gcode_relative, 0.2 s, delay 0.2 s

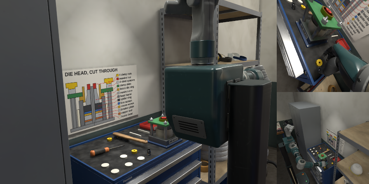R 405 -490 37, 0 0 -100, 81 58 0, 26, tips 15 19 124, 15 76 126, 6 43 74, -10 40 66, -21 39 59. Base. Camera -296 634 496, 69 -70 -16, -72 -70 -4

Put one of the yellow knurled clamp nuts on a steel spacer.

G91 G1 X-0.3 Y0.0 Z-4.1 A0.0 B0.0 C0.0 S11.2
M100 (thumb) 0.0 9.0 0.0
M100 (index) 0.0 -9.5 0.0
